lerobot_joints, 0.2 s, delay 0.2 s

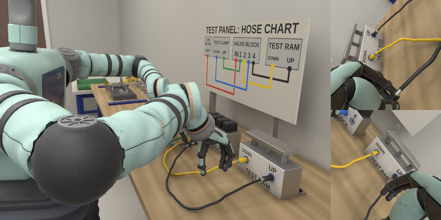R joints 68 68 -59 119 80 -75 69, 499 -170 103, 0 0 -100, 92 38 0, 44, tips 13 10 104, 20 68 105, 5 67 105. L joints 79 53 -77 118 64 -77 70, 488 81 62, 18 19 -97, -77 64 -1, 8, tips 12 -27 105, 20 -47 106, 5 -48 106. Torso joints 258. Base. Camera 334 -733 411, 9 96 -27, 100 -9 0
{"right_j1.pos": 67.9, "right_j2.pos": 68.0, "right_j3.pos": -59.2, "right_j4.pos": 118.6, "right_j5.pos": 79.9, "right_j6.pos": -74.5, "right_j7.pos": 69.2, "right_grip.pos": 55, "right_thumb_x.pos": 12.7, "right_thumb_y.pos": 10.5, "right_thumb_z.pos": 104.3, "right_index_x.pos": 20.1, "right_index_y.pos": 67.6, "right_index_z.pos": 105.4, "right_middle_x.pos": 5.4, "right_middle_y.pos": 67.3, "right_middle_z.pos": 105.2, "left_j1.pos": 78.7, "left_j2.pos": 52.9, "left_j3.pos": -77.1, "left_j4.pos": 118.4, "left_j5.pos": 64.2, "left_j6.pos": -77.1, "left_j7.pos": 70.4, "left_grip.pos": 10, "left_thumb_x.pos": 12.0, "left_thumb_y.pos": -26.6, "left_thumb_z.pos": 105.4, "left_index_x.pos": 20.1, "left_index_y.pos": -47.0, "left_index_z.pos": 105.8, "left_middle_x.pos": 4.9, "left_middle_y.pos": -47.6, "left_middle_z.pos": 105.7, "t1.pos": 257.5, "forward.pos": 0.0, "left.pos": 0.0, "turn_left.pos": 0.0}

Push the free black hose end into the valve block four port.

{"right_j1.pos": 68.2, "right_j2.pos": 68.5, "right_j3.pos": -56.6, "right_j4.pos": 111.8, "right_j5.pos": 92.9, "right_j6.pos": -66.8, "right_j7.pos": 40.0, "right_grip.pos": 55, "right_thumb_x.pos": 12.6, "right_thumb_y.pos": 10.1, "right_thumb_z.pos": 104.4, "right_index_x.pos": 19.9, "right_index_y.pos": 68.0, "right_index_z.pos": 105.3, "right_middle_x.pos": 5.3, "right_middle_y.pos": 67.6, "right_middle_z.pos": 105.0, "left_j1.pos": 77.8, "left_j2.pos": 56.9, "left_j3.pos": -77.1, "left_j4.pos": 114.5, "left_j5.pos": 65.0, "left_j6.pos": -59.3, "left_j7.pos": 42.1, "left_grip.pos": 0, "left_thumb_x.pos": 14.4, "left_thumb_y.pos": -49.6, "left_thumb_z.pos": 97.0, "left_index_x.pos": 18.4, "left_index_y.pos": -37.7, "left_index_z.pos": 102.3, "left_middle_x.pos": 4.3, "left_middle_y.pos": -37.7, "left_middle_z.pos": 100.7, "t1.pos": 257.6, "forward.pos": 0.0, "left.pos": 0.0, "turn_left.pos": 0.0}
